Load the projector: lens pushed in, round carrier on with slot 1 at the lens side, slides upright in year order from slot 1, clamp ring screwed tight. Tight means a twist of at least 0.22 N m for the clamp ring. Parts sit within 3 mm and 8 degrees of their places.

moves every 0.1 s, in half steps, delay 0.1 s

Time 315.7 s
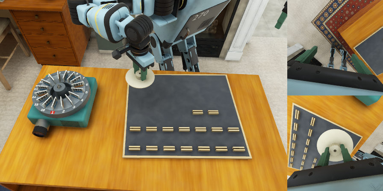C552 R496660396500600500440500580035e443619447 L654638451500600500417500445110e703607506

R404498487e488484557
R403504493
R403504498
R404502501
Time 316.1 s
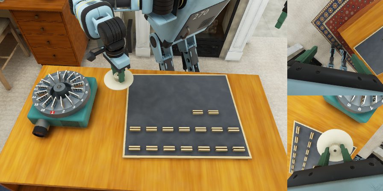C552 R476660393500600500440500580035e440617459 L654638451500600500417500445110e703606507

R404502501
R404504501e500502529
R405504499
R406504497
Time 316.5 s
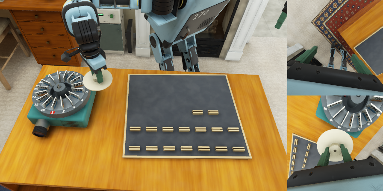C552 R455661393500600500440500580035e439617467 L654638451500600500417500445110e703606507

R407504500e501502507
R405504503
R405504503
R406506501
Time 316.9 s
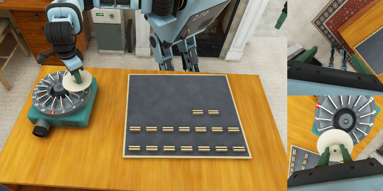C552 R434661393500600500440500580035e439617470 L654638451500600500417500445110e703607506

R420512501e500504487
R436518500
R456518499
R471512500
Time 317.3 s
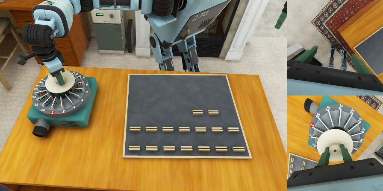C552 R418664394500600500440500580035e439617468 L654638451500600500417500445110e703607506

R487506500
hold
hold
hold
R499506502
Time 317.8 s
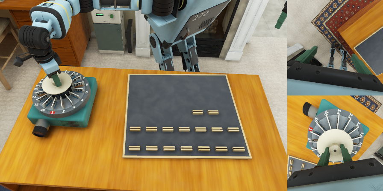C552 R415666393500600500440500580035e440618467 L654638451500600500417500445110e703607506

R498512504
R500514504
R501510503
R500506500
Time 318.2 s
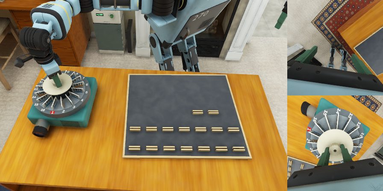C552 R415668394500600500440500580035e439618467 L654638451500600500417500445110e703607506

R500502500
hold
hold
R500502500
R500504500
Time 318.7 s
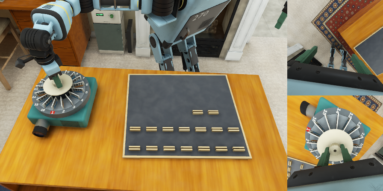C552 R415669394500600500440500580035e439618468 L654638451500600500417500445110e703607506

R501504498
R501504498
R500504500
R500504500
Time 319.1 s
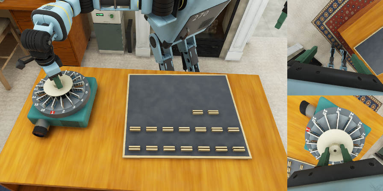C552 R415670394500600500440500580035e439618467 L654638451500600500417500445110e703607506

hold
R500504500
R499504502
R499504502
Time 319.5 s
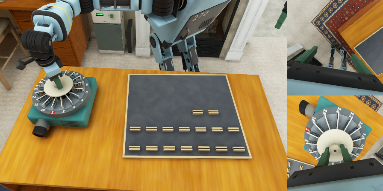C552 R415670394500600500440500580035e439619467 L654638451500600500417500445110e703607506

hold
R502502501
R500504500
R500504500
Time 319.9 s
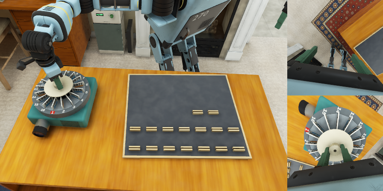C552 R415671394500600500440500580035e439619468 L654638451500600500417500445110e703607506

R500504500
R499504502
R500500500
hold
hold
R499500502
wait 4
R499502502500510500500
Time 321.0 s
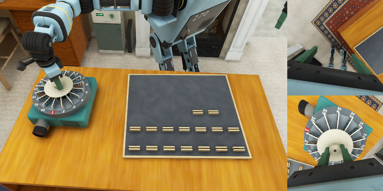C552 R415671394500600500440500580035e439619467 L654638451500600500417500445110e703607506

R499502502500536500500
R499504502500556500500
R499504502500564500500
R499502502500568500500
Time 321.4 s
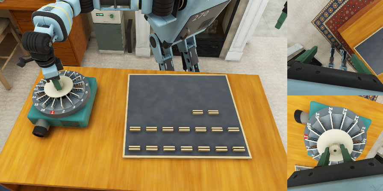C552 R415671394500600500466500594035e439618467 L654638451500600500417500445110e703607506

R499502502500568500500
R499502502500566500500
R499504502500566500500
R499504502500566500500
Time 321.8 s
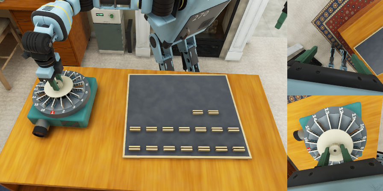C552 R415671394500600500514500599035e440616467 L654638451500600500417500445110e703607506

R499502502500566500500
R499502502500566500500
R499502502500568500500
R499504502500566500500
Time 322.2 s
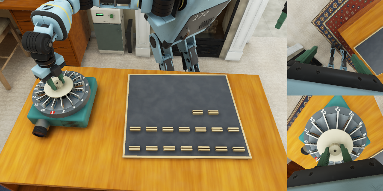C552 R415671394500600500559500581035e440614467 L654638451500600500417500445110e703607506

R499502502500566500500
R499502502500566500500
R499504502500566500500
R499502502500568500500
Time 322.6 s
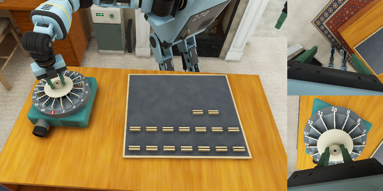C552 R415671394500600500590500544035e440612467 L654638451500600500417500445110e703607506

R498502504500568500500
R498504504500566500500
R498504504500566500500
R499502502500566500500
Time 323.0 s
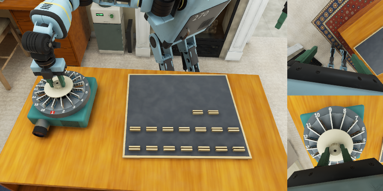C552 R415672394500600500600500496035e440609467 L654638451500600500417500445110e703607506

R499502502503566499500
R500504504503566499500
R500504504500566500500
R500502504500568500500
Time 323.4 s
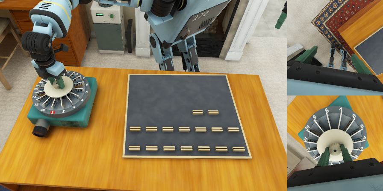C552 R415672394500600500586500450035e441607466 L654638451500600500417500445110e703607506

R500502504500568500500
R500504504500566500500
R500504504501566498500
R500502504501566498500
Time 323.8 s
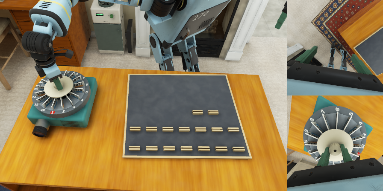C552 R415672394500600500547500412035e442603465 L654638451500600500417500445110e703607506

R501502503500566500500
R501504503502566501500
R500504504500566500500
R500502504501566498500
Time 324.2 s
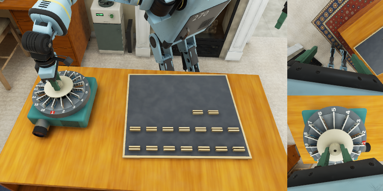C552 R415672394500600500506500400035e443600464 L654638451500600500417500445110e703607506

R500502504503568499500
R501504503502568501500
R501504503502566501500
R501502503501566498500
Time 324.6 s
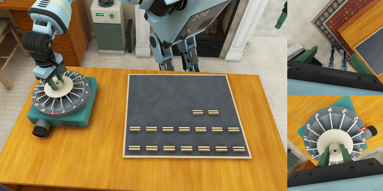C552 R415672394500600500458499409035e444597463 L654638451500600500417500445110e703607506

R501504503501566498500
R501504503500566500500
R501502503502566501500
R501502503503556499500
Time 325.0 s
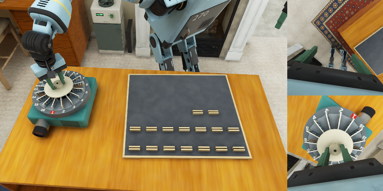C552 R415672394500600499420499440035e445593461 L654638451500600500417500445110e703607506

R501502503501532498500
hold
hold
R501502503500500500507
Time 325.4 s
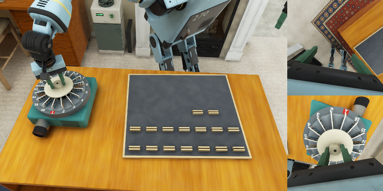C552 R415672394500600499410499457035e446591460 L654638451500600500417500445110e703607506

hold
hold
hold
hold
R501502503501500498500
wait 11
R501502503503504499500
R501502503503516499500
R501502503501528498500
R501502503501532498500
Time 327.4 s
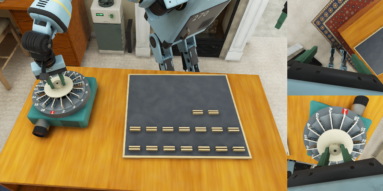C552 R415672394500600500408500461035e447590459 L654638451500600500417500445110e703607506

R501502503501532498500
R501502503501532498500
R501502503501530498500
R501502503501530498500
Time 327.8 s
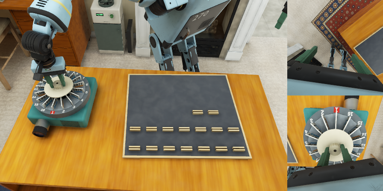C552 R415672394500600500401500484035e448589458 L654638451500600500417500445110e703607506

R501502503501532498500
R501502503501532498500
R501502503501532498500
R501502503501532498500
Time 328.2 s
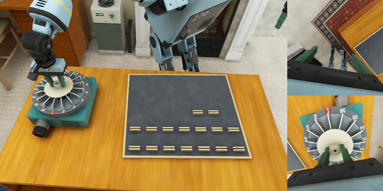C552 R415672394500600500400500507035e449587457 L654638451500600500417500445110e703607506

R501502503501532498500
R501502503500532500500
R499502502500532500500
R499502502501532498500
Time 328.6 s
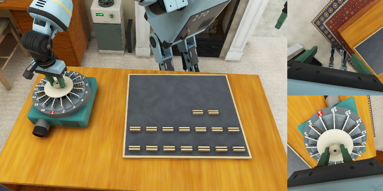C552 R415672394500600500405500530035e450585455 L654638451500600500417500445110e703607506

R499502502501532498500
R502502501500532500500
R502502501500526500500
R502502501502514501500
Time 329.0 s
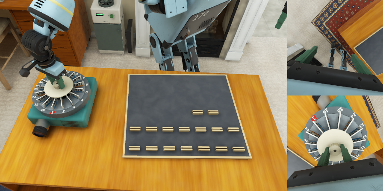C552 R415672394500600499414501551035e457577445 L654638451500600500417500445110e703607506

hold
hold
hold
R501502503500508500500
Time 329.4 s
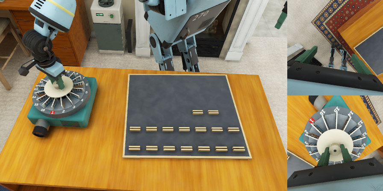C552 R415672394500600499417500556035e460576442 L654638451500600500417500445110e703607506

R502502501500518500500
R502502501501522498500
R502502501501522498500
R502502501500522500500
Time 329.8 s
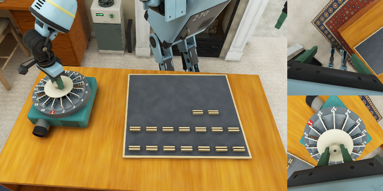C552 R415672394500600499423500564035e463574438 L654638451500600500417500445110e703607506

R502502501500524500500
R502502501500524500500
R502502501500524500500
R502502501501522498500
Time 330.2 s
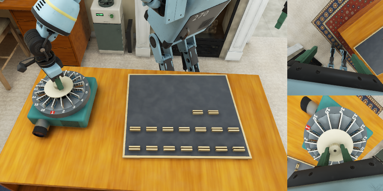C552 R415672394500600499436501576035e468574430 L654638451500600500417500445110e703607506

R502502501501522498500
R502502501500524500500
R502502501502524501500
R502502501502518501500
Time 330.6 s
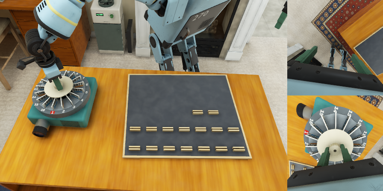C552 R415672394500600499449501586035e473575423 L654638451500600500417500445110e703607506

hold
hold
hold
R500500500500500500519
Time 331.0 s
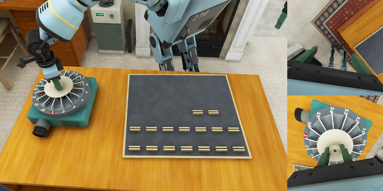C552 R415672394500600500456500590035e476576419 L654638451500600500417500445110e703607506

hold
hold
hold
hold
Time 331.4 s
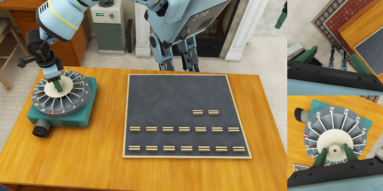C552 R415672394500600500457500590054e476576419 L654638451500600500417500445110e703607506

hold
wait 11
R500500500500486500500
R500500500500462500500
R500500500500444500500
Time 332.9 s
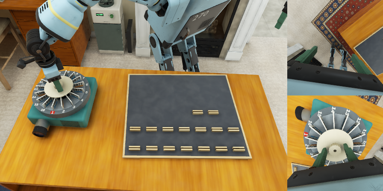C552 R415672394500600500450500586054e476576419 L654638451500600500417500445110e703607506

R500500500500438500500
R500500500500438500500
R500500500500438500500
R500500500500438500500
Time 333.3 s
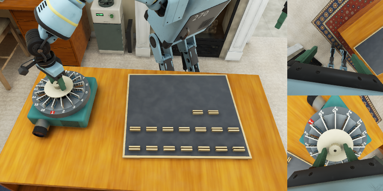C552 R415672394500600499417500555054e473575423 L654638451500600500417500445110e703607506

R500500500500438500500
R498500499500438500500
R498500499500438500500
R500500500500440500500
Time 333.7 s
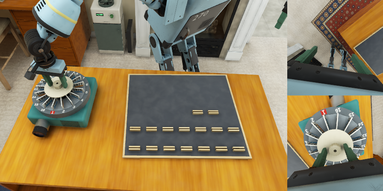C552 R415672394500600499401500511054e470574428 L654638451500600500417500445110e703607506

R502500501500440500500
R502500501500438500500
R500500500500438500500
R500500500500438500500
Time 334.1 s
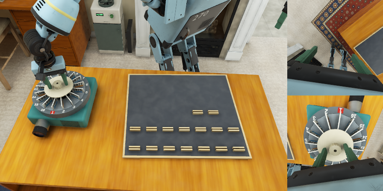C552 R416672394501600500406500465054e467574432 L654638451500600500417500445110e703607506

R498500499500440500500
R500500500500440500500
R500500500500438500500
R500500500500438500500
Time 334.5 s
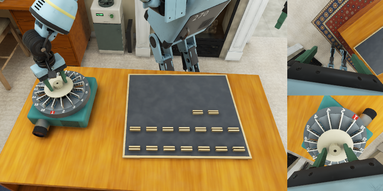C552 R416672394501600500431500427054e464574436 L654638451500600500417500445110e703607506

R500500500500438500500
R500500500500438500500
R500500500500438500500
R500500500500440500500
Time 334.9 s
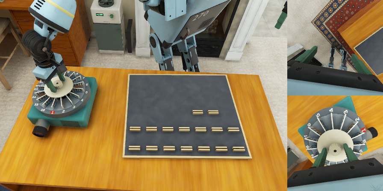C552 R416672394501600500472501404054e461575440 L654638451500600500417500445110e703607506

R500500500500440500500
R500500500500438500500
R500500500500438500500
R500500500500440500500
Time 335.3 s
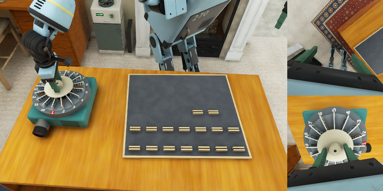C552 R416672394501600501518501402054e458577444 L654638451500600500417500445110e703607506

R500500500500452500500
R500500500500476500500
hold
hold
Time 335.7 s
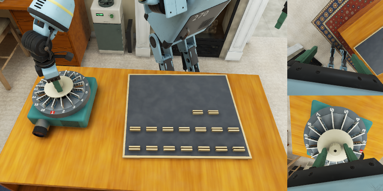C552 R415672394500600501544501410054e456578446 L654638451500600500417500445110e703607506

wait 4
R500500500500500500497
hold
R500500500500500500497
hold
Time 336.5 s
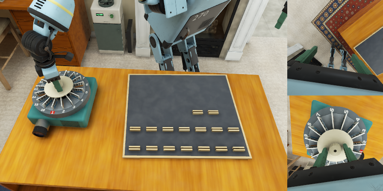C552 R416672394500600501544501410051e456578446 L654638451500600500417500445110e703607506

R500500500500500500497
hold
R500500500500500500497
hold
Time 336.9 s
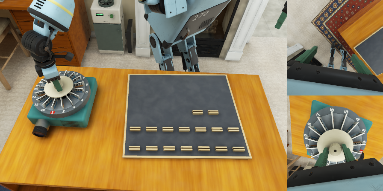C552 R416672394500600501544501410045e456578446 L654638451500600500417500445110e703607506

R500500500500500500497
hold
R500500500500500500497
hold
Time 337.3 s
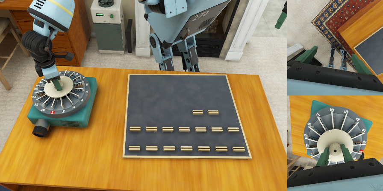C552 R416672394500600501544501410039e456578446 L654638451500600500417500445110e703607506

R500500500500500500497
hold
R500500500500500500497
hold
hold
R500500500500500500497
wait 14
R500500500500518500500
R500500500500550500500
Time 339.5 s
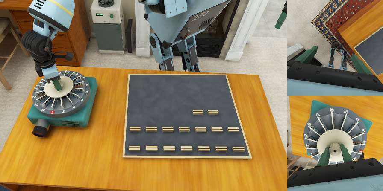C552 R416672394501600501543501410035e456578446 L654638451500600500417500445110e703607506

R500500500500572500500
R500500500500580500500
R500500500500580500500
R500500500500580500500
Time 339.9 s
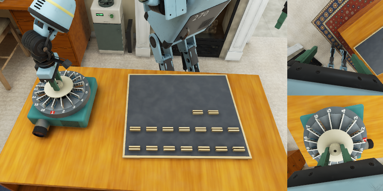C552 R416672394501600500491500400035e459576442 L654638451500600500417500445110e703607506

R500500500500580500500
R500500500502580501500
R500500500502580501500
R500500500500578500500
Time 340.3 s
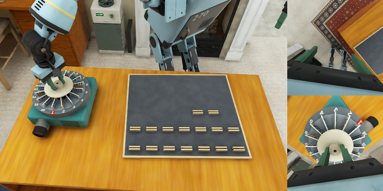C552 R416672394501600500436501423035e464575436 L654638451500600500417500445110e703607506

R500500500500578500500
R500500500500580500500
R500500500500580500500
R500500500500580500500
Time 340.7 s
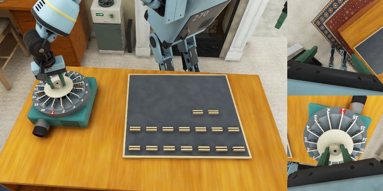C552 R415672394501600499404501472035e468574430 L654638451500600500417500445110e703607506

R500500500500580500500
R500500500502578501500
R500500500502578501500
R500500500500580500500
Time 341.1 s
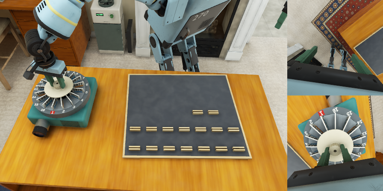C552 R415672394500600500405500531035e472575424 L654638451500600500417500445110e703607506

R500500500500580500500
R500500500500578500500
R500500500500580500500
R500500500500562500500
